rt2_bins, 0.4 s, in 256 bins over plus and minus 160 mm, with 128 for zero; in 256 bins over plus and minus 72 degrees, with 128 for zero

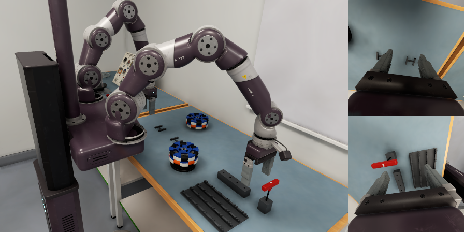R 381 -482 165, 1 0 -100, -100 1 -1, 94. L 356 186 163, -1 0 -100, 1 100 0, 70. Base. Camera -246 -859 669, 54 73 -41, 81 -58 4

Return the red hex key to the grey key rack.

0 108 134 133 128 128 128 0 128 128 128 128 128 128 66 128 128 128
